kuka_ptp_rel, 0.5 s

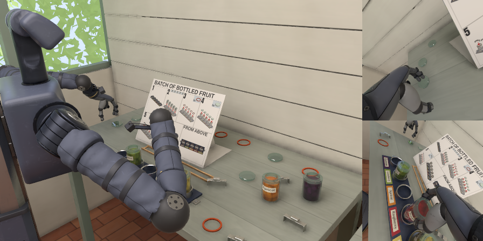R joints 43 49 -47 134 65 -76 10, 392 -100 112, -1 0 -100, 50 86 0, 51, tips 15 15 124, 24 81 125, 7 80 125, -10 42 56, -22 42 51. L joints 87 109 -101 131 49 -57 61, 370 471 92, 0 0 -100, -91 -42 0, 67, tips 15 -6 124, 24 -87 125, 7 -87 125, -10 -40 66, -21 -39 60. Torso joints 690. Base. Camera -20 -1044 700, 42 81 -40, 87 -48 -6

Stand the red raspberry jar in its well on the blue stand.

R: PTP_REL {A1 -1.43, A2 -0.18, A3 -0.91, A4 -0.93, A5 -1.73, A6 1.40, A7 -0.95}
R: GRIP(36.2)
L: GRIP(66.7)
